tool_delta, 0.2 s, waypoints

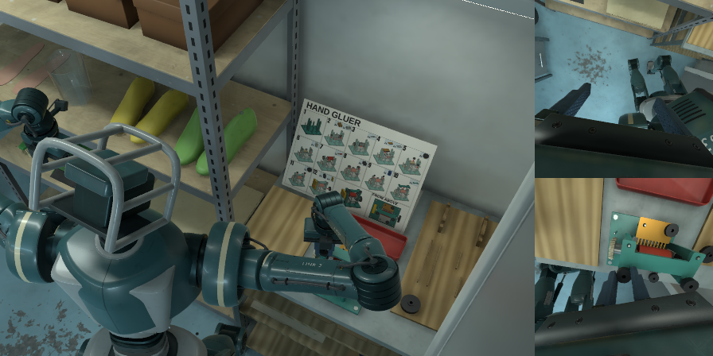R 122 1260 742, 0 100 0, 100 0 -10, 24. L -512 989 814, 0 100 0, 88 0 -47, 110. Base. Camera 1421, -2 79 62, 100 2 0

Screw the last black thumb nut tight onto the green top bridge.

R500500500500500512495 B500500500
